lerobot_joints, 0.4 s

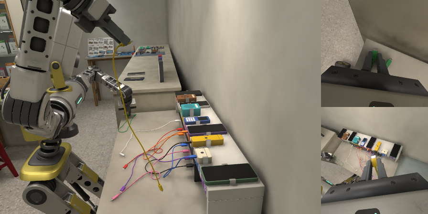R joints 152 59 -81 68 114 -113 -3, 352 -363 556, 60 38 -71, 54 -84 0, 15. L joints 114 87 -134 131 60 -98 144, 278 438 17, -6 49 -87, 99 12 0, 15. Torso joints 329. Base. Camera 393 -988 610, 7 93 -37, 99 -10 -6
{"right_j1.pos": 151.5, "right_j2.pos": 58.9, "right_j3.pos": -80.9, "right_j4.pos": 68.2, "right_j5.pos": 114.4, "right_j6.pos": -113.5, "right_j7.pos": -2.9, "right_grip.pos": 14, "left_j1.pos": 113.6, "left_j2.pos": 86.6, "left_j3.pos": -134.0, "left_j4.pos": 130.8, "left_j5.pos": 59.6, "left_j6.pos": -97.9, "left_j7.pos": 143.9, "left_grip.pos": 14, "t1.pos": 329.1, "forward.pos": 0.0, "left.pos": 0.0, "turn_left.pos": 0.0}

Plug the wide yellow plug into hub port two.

{"right_j1.pos": 151.5, "right_j2.pos": 59.0, "right_j3.pos": -80.9, "right_j4.pos": 68.2, "right_j5.pos": 114.4, "right_j6.pos": -113.4, "right_j7.pos": -2.9, "right_grip.pos": 0, "left_j1.pos": 113.6, "left_j2.pos": 86.6, "left_j3.pos": -134.0, "left_j4.pos": 130.8, "left_j5.pos": 59.6, "left_j6.pos": -97.9, "left_j7.pos": 143.9, "left_grip.pos": 0, "t1.pos": 329.1, "forward.pos": 0.0, "left.pos": 0.0, "turn_left.pos": 0.0}
